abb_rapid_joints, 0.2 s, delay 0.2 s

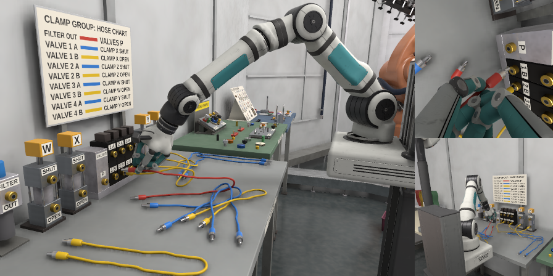R joints -38 40 86 -35 27 127, 679 398 101, 55 9 -83, 42 -89 18, 14, tips 0 -10 147, -20 7 93, 16 21 146, -2 8 145, 12 4 124. Torso joints 670. Base. Camera 123 1132 393, 40 -89 -22, -91 -42 1
MoveAbsJ [-37.8,40.4,86.1,-35.1,27.1,127.4], vmax, fine, tool0;
g_MoveTo 13.7;
Set_thumb [0.0,-10.1,147.3];
Set_index [-19.9,6.8,93.1];
Set_middle [15.7,21.3,146.4];
Set_ring [-2.0,7.7,145.5];
Set_little [12.4,3.8,124.3];
Set_torso [670.4];
Set_base [0.0,0.0,0.0];

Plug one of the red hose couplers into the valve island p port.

MoveAbsJ [-40.5,47.7,79.7,-46.1,30.2,145.8], vmax, fine, tool0;
g_MoveTo 0.0;
Set_thumb [0.0,-4.3,143.8];
Set_index [-20.0,6.7,93.9];
Set_middle [15.8,21.3,146.4];
Set_ring [-2.2,3.1,143.6];
Set_little [12.7,3.6,124.0];
